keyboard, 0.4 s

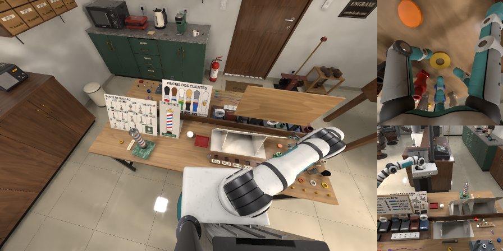R 812 909 360, 0 100 0, 96 0 -29, 62, tips 0 -39 141, 108 -35 134, 23 31 141, -23 32 141, -113 -37 129. Base. Camera 937, 0 84 54, 100 0 0

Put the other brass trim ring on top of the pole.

> f20 x5 thumb 0 4 -5 middle -2 -2 -3 ring 2 -3 -3
